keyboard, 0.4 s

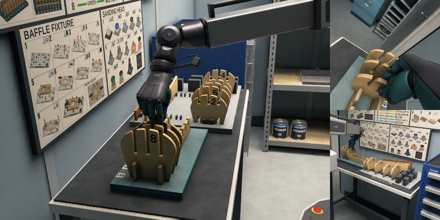R -26 372 866, 1 100 2, -40 2 -92, 0, tips 14 38 122, 24 61 123, 6 46 118, -8 28 65, -17 31 56. Base. Camera 518, -1 36 93, 100 4 0

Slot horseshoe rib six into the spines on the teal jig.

> z24 thumb 0 -7 0 index 0 5 1 middle 0 23 4 ring 0 1 8 little 0 0 11
